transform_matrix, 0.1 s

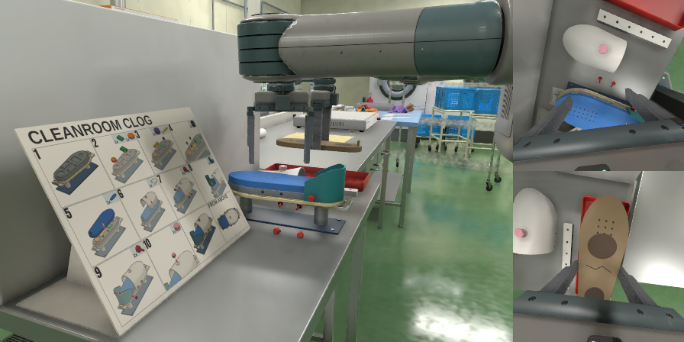R 573 -355 126, 0 0 -100, 0 -100 0, 93. L 598 -38 132, -1 1 -100, -88 -47 0, 128. Base. Camera 255 911 339, 38 -89 -23, -92 -40 1
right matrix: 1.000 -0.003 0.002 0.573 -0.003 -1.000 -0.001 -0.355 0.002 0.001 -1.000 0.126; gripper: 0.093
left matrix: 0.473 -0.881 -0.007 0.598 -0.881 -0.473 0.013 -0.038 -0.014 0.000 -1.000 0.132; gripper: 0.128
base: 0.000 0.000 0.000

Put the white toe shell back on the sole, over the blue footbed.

right matrix: 1.000 -0.003 0.003 0.573 -0.003 -1.000 0.000 -0.355 0.003 0.000 -1.000 0.126; gripper: 0.083
left matrix: 0.074 -0.997 -0.017 0.612 -0.997 -0.074 0.004 -0.059 -0.005 0.017 -1.000 0.124
